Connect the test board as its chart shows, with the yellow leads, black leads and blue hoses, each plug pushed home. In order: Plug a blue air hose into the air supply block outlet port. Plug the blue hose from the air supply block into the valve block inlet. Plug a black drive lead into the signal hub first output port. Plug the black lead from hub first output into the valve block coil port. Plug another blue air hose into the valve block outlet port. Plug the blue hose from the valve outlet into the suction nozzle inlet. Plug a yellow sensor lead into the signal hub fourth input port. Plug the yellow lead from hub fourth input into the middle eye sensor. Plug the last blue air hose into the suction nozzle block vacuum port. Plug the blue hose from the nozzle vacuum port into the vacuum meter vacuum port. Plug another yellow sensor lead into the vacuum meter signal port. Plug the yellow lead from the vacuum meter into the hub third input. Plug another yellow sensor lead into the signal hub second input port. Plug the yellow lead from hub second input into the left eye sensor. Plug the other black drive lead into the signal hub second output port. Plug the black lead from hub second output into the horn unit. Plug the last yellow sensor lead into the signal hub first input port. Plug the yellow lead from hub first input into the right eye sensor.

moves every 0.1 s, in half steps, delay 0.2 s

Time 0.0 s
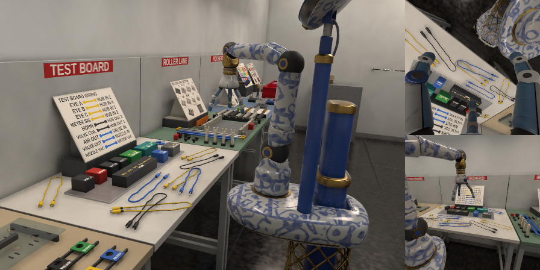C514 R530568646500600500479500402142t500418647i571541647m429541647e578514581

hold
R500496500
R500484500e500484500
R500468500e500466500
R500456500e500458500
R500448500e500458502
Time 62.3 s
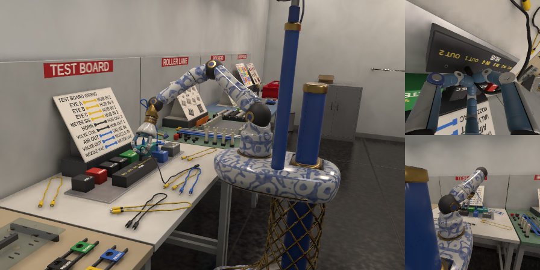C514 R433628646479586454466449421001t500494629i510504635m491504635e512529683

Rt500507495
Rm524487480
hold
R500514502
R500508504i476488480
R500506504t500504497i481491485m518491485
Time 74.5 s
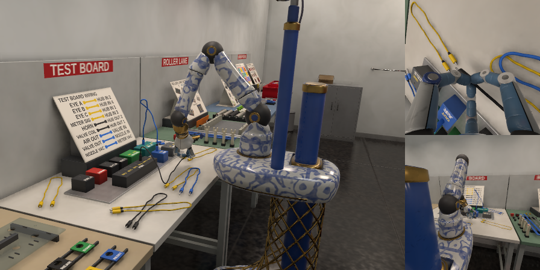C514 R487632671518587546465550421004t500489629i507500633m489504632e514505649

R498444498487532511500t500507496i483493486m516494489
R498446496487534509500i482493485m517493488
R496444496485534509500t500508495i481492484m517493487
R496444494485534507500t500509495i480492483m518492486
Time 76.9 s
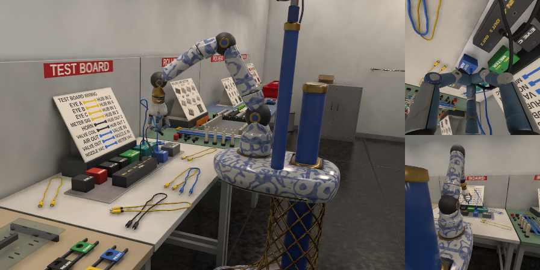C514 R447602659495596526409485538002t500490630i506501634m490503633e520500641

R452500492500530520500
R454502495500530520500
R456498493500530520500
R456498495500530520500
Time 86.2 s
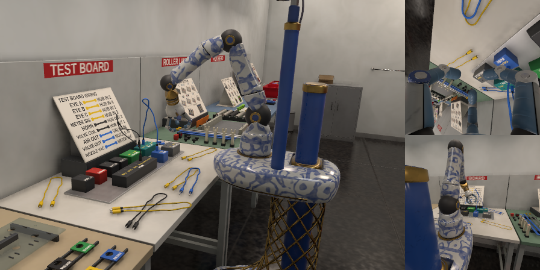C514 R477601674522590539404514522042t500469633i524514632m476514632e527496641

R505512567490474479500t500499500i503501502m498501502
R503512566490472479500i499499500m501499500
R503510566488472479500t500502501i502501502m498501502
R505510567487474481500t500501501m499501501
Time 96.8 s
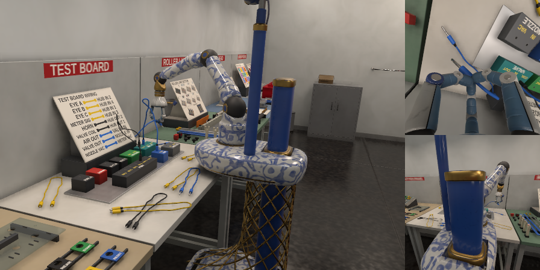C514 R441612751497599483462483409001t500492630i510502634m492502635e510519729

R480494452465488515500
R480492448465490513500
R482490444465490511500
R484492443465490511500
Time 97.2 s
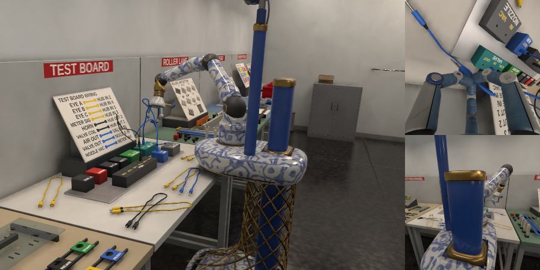C514 R436611740489590459473457414001t500492630i510502634m492502635e512526735

R486504445469492510500
R488514449473494506500
R489524457480494504500
R490528469488496503500
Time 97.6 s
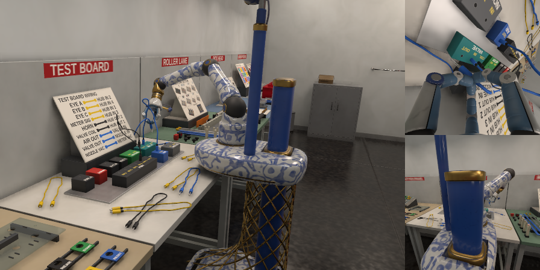C514 R432611727486577438483436425001t500492630i510502634m492502635e511533739

R494526479492498503500
R499520488
hold
R500502500
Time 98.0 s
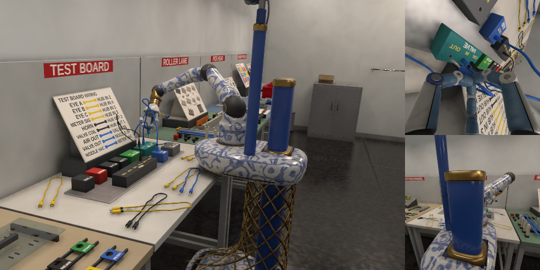C514 R430616720486571431487429430001t500492630i510502634m492502635e510538742

hold
hold
R498508500
R496514498
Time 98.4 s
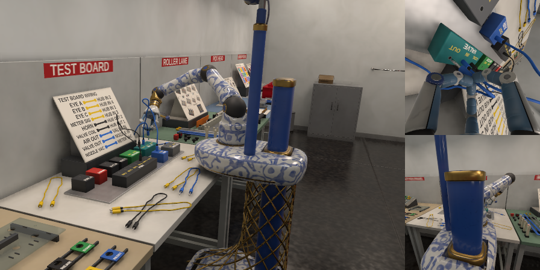C514 R430617720486571431486429430001t500492630i510502634m492502635e510538742

R494514496
R494510494
R494508494
R494508496
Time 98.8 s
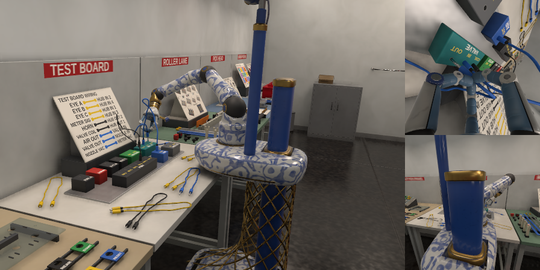C514 R429620720486571431486429430001t500492630i510502634m492502635e508540742

R494508496
R496506498502500500500
R500504506508500499500
R505504514516500495500
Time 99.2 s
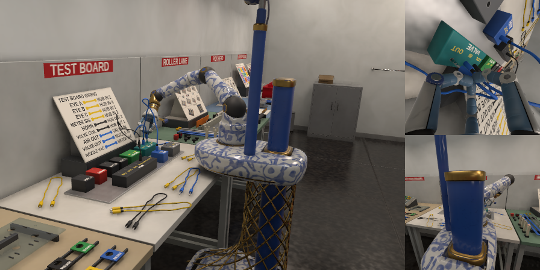C514 R428621719486571431486430430001t500493630i510502634m492502635e507541742

R507504519520500496500
R507502519518502497500
R505502512512500497500i478491481
hold
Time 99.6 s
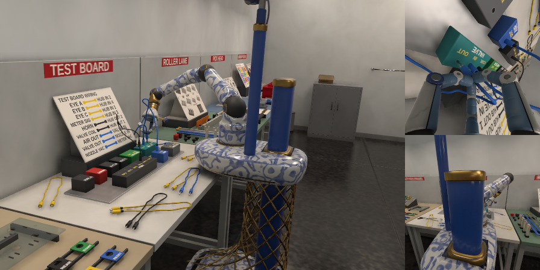C514 R429622722488579440485438423001t500493630i510502634m492502635e507536739

hold
hold
hold
hold
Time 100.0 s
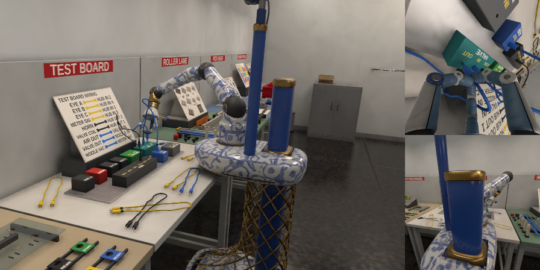C514 R430622723489581442484441421001t500493630i510502635m492502635e506535739

R500506500510500499500
R500512500516500497500
R500516502514500497500
R500516502510500499500
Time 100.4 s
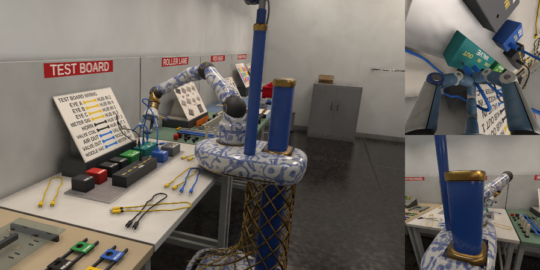C514 R430623723489584446484445418001t500493630i510502635m492502635e506533737

R500518502506500498500
R500522502
R500524502
R502522504
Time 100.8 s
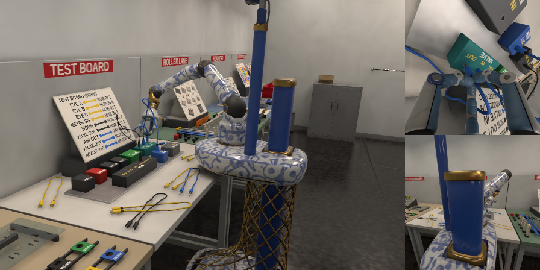C514 R430625723490587451483450415001t500493630i510503635m492503635e504532736

R502524504
R502524504
R502524502
hold
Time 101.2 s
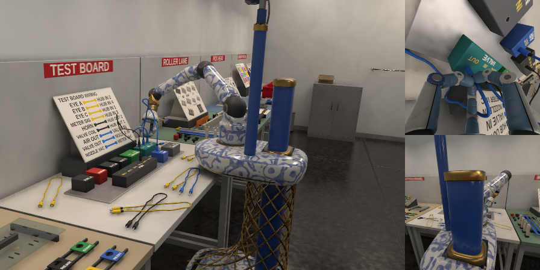C514 R430628723490587451483450415001t500494629i510504635m492504635e504534737

R500522502
Rt500506496
R502520502
R502512502
R502506502
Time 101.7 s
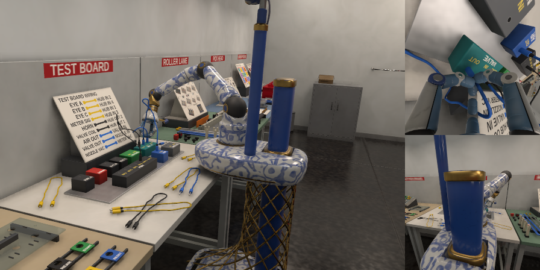C514 R430628723490586451483450415001t500496628i510505634m492505635e504534737

R502504502t500503498i482491486m518490485
R502502502t500498502i491496494m508496493
Rt500489504i503503498m495503497
Rt500485505i507506498m491506497
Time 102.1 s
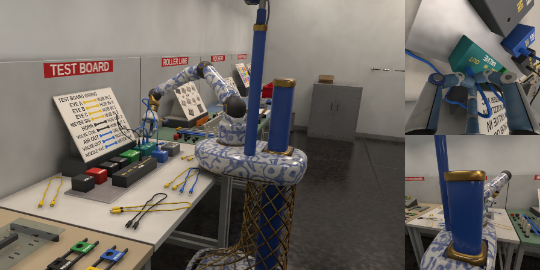C514 R430628723490587451483450415001t500495629i510505635m492504635e504533736

Rt500488503i508506498m490507497
Ri506504499m493504499
Ri502501500m498501500
Rt500498500i501501501m499500501
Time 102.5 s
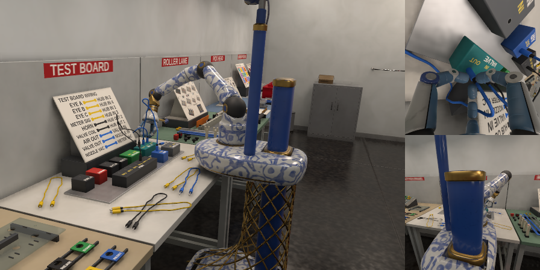C514 R430628724490587451483450415021t500481633i516509632m484509632e504533736

R500494502t500495500i504502501m497502501
R500482504
R501464508e512490499
R503450514
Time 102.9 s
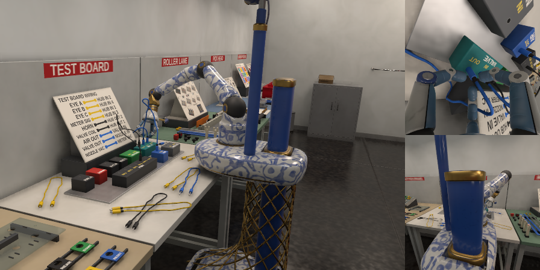C514 R430626724490587451483450415030t500477633i520511633m480511633e505532736

R506450529t500494500i505503500m494503500
R507458541t500498500i501501500m498501500
R507462545t500494500i505503500m494503500
R509464541500500498500t500499500i501501500m499501500
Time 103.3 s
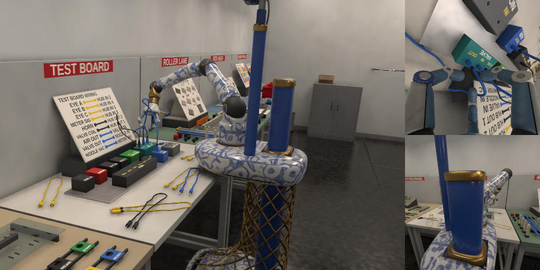C514 R431616730490587452483451415038t500473633i523513633m477513633e508530736

R509472535506504494500t500494501i506503501m495503502
R510482531513506491500t500498501i501501500m499500500
R510492527519508485500t500495502i505503503m495503503
R510502523523510482500t500498502i502501501m498501501
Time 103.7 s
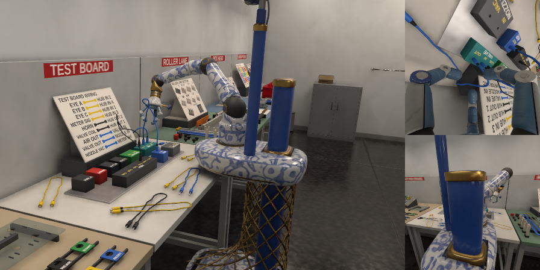C514 R433610739492589456479455413046t500469634i527515634m473515634e508528735

R509508519525512482500t500495505i507504507m493504507
R511508519527512482500i503501502m497502502
R513508519529512482500t500498501i502501502m498501502
R511508519529512482500t500502497i497499497m503499497
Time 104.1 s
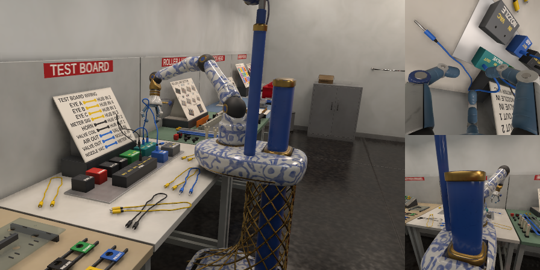C514 R436611743500596471468473409056t500465637i531518638m469518638e505524731

R511510519529512482500i498499497m502499497
R510510521531512484500t500504496i498499497m502499497
R510508521531512486500t500503498i499499500m501499500
R511510519531514486500t500505499i493496499m507496499
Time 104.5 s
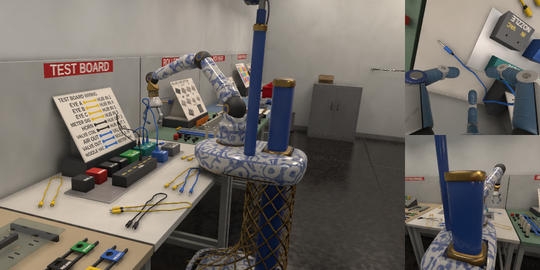C514 R439613749513599495456501410052t500467635i529517635m470517635e499520722

R507518517531514486500t500501499i496498498m504498498
R499524514531512486500t500501499
R493536512531512488500t500501499m501500498
R489546509533512490500i498499499m502498499
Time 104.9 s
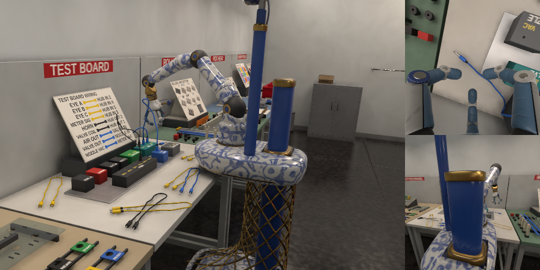C514 R441616754524596516448526419043t500470633i525515634m475515634e493520717

R486548505533510490500t500502499
R486546503529508492500t500502500m502498500
R490536503523506494500t500503499i497498499m503499499
R496524502514504495500t500507498i493496496m507496496
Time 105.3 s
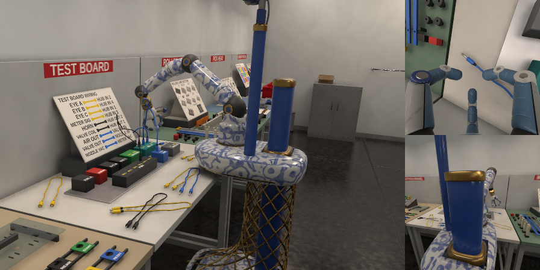C514 R439626756533588535445548432039t500472632i524514633m477513633e482527711

R498512500508502499500t500501499i498499499m502499499
Rt500503499i495497498m505497498
Rt500498501i503502502m497502502
hold
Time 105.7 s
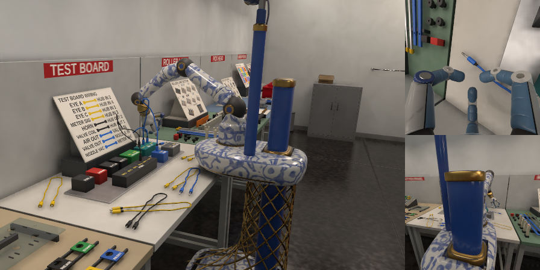C514 R438629756535585540444553437030t500476631i519511631m481511631e478530710

R502504500t500501501i500500502m500500502
R510522507500502500500t500505501i497498501m503498501
R519542515
R520552522t500505500i496497500m504498500
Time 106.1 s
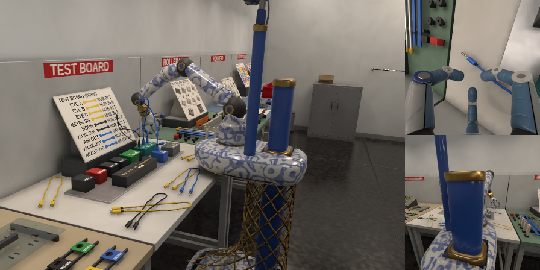C514 R439631757535585540444553437030t500476632i520512633m480511633e478531710

R518554521t500500499i499499499m501499499
R515544517t500499500i501500500m499500500
R511532513t500499500i501501500m499501500
R509528509498502502500
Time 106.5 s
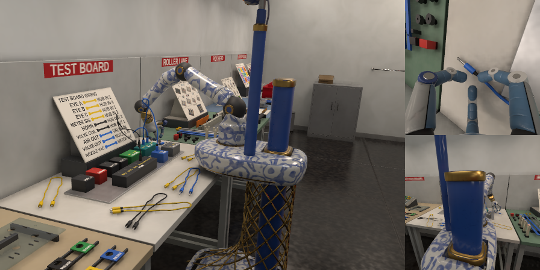C514 R443641761536584540444554437023t500480632i517509632m483509632e477535713

R507524509e501516516
R506518506500500500500e501512512
R504512502
R504510502
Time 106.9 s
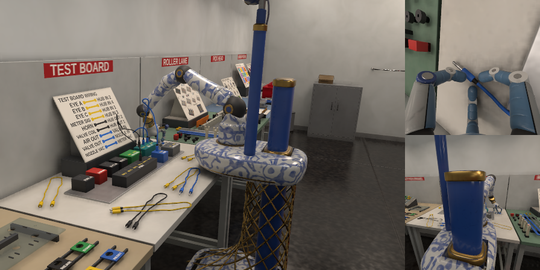C514 R444647763536585539443553437024t500479632i517510632m483509632e477539716

Rt500503500i499500501m502500501
R504508502t500505500i497499501m504499501
Rt500505500
Rt500499500i496499501m504499501
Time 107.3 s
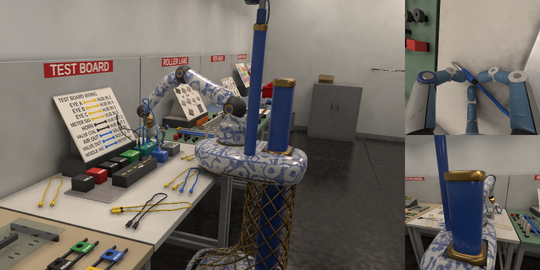C514 R445647763535585539443552437021t500481632i517508632m484508632e477539716

Ri496499501m504499501
Rt500498501i496499500m504498500
Ri495499500m505499500
Ri495499500m505499500
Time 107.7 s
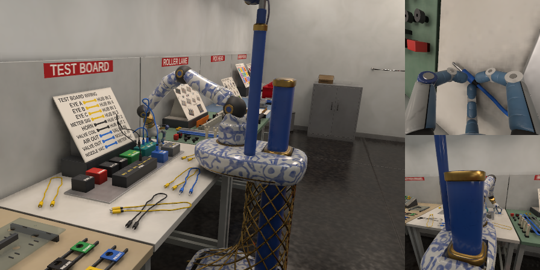C514 R445648763535585539443553437015t500481632i513505632m488505633e477539716

Ri495499500m501502500
Rt500502500i497500499m504500498
Rt500504499i495499497m506499496
hold
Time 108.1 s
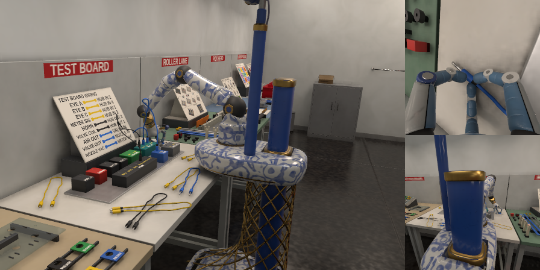C514 R445648763535585539443553437013t500480632i510504633m489505633e477539716

hold
Rt500503499
hold
R502498500
R502488500
R500470500t500500501i494498496m506498496
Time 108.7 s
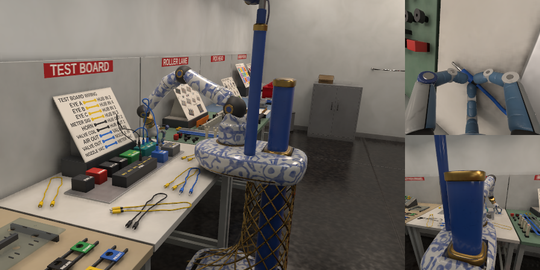C514 R445647763536585539443553437011t500483631i510505633m489505633e477539716

R500456500t500502500i493498496m507497496
R502452500t500503499i493497495m508497495
R502456500t500504499i492497495m509496495
R502474500i491496494m510496494
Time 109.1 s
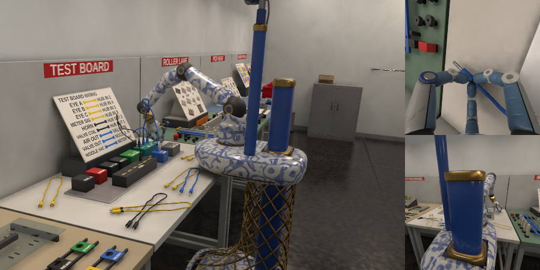C514 R445639763535585539443553437010t500484631i510504633m489505633e479534715

R500492500t500504498i490496493m511495493
Rt500504498i489495492m512495492
Rt500502500i491497495m508497495
R502492500498500502500m509497494
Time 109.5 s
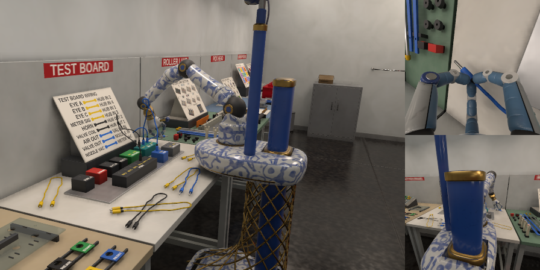C514 R445636763536585539443553437007t500487629i510503633m491503633e480532714

R510456501489498509500t500502500i490497494m510496494
R520418502479498518500i489496493m511496493
R526400502474498522500t500503499i488496492m512495492
R526398504474498522500t500504499i487495491m513495491
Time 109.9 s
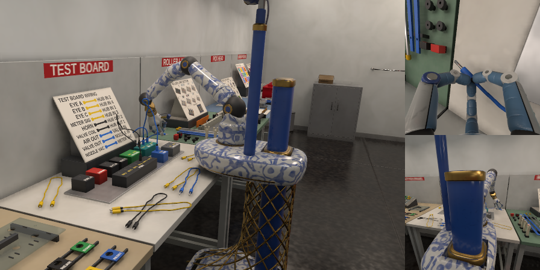C514 R447627763529590532440543433006t500488630i510503633m491503633e488523716

R520408500472498522500t500504499i486495490m513495490
R519420489472498522500t500503499i485495490m515495490
R516440475470498522500t500504499i484495489m515495489
R513460461470498522500i484495488m516494488
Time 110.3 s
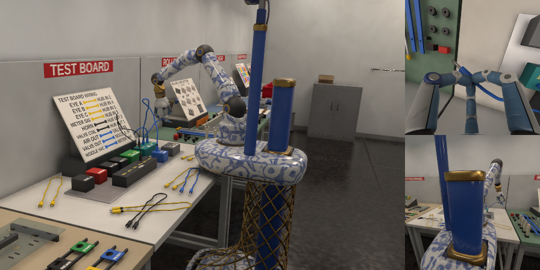C514 R451607762512598515436519425003t500491628i510502633m491502633e506510716

R510482449470498524500t500505498i483494487m517494487
R507498436470498524500i482494486m518493486
R507504432470498522500t500506497i481493485m519493485
R507506432470498522500m520493484e547494512
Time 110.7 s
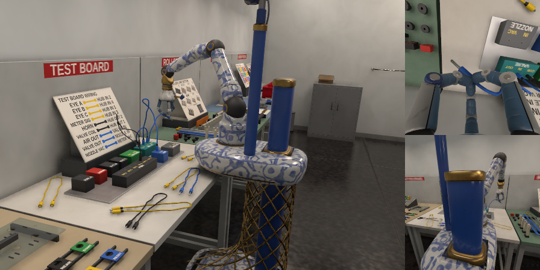C514 R453603750495600494436492423002t500491629i509501634m491501634e518504715

R505506434470498524500t500507496i480492483m520492483
R507506436470498524500t500507496i479492483m521492483
R507508434470498524500t500508495i478492481m522491481
R509510434470498524500
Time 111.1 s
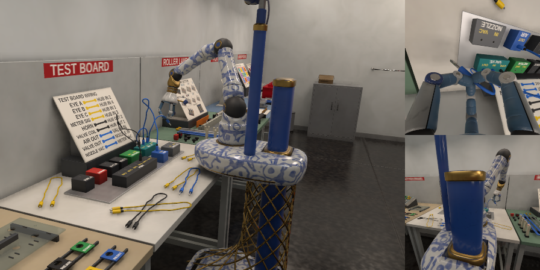C514 R454605735479594474441466427002t500492629i509501634m491501634e527503717

R511514437470498524500
R511516439470498522500t500508495
R508522444475500518500
R506530452479500516500
